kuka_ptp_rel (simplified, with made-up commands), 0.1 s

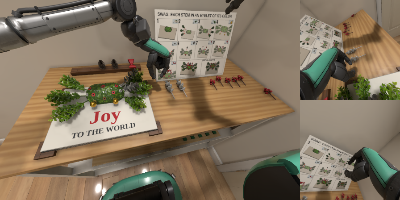R joints 150 79 -94 128 59 -87 63, 520 -327 1122, 47 -16 -87, 81 -31 50, 10, tips 15 29 124, 15 65 125, 6 44 74, -10 40 66, -21 39 59. L joints 111 13 -85 80 110 -62 -15, 505 -144 909, -12 -2 -99, -14 99 -1, 8, tips 16 -30 124, 16 -62 125, 6 -43 74, -10 -40 66, -21 -39 59. Torso joints 132. Base. Head -14 36. Camera 204 -21 1157, 59 -20 -78, -23 -97 7

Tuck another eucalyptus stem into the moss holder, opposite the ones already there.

R: PTP_REL {A1 0.16, A2 -0.09, A3 0.14, A4 -0.13, A5 0.15, A6 -0.11, A7 -0.11}
R: GRIP(10.6)
L: PTP_REL {A1 0.07, A2 -3.17, A3 -1.45, A4 -2.21, A5 0.46, A6 1.25, A7 -0.11}
L: GRIP(6.7)
SET_torso({t1 -1.0})
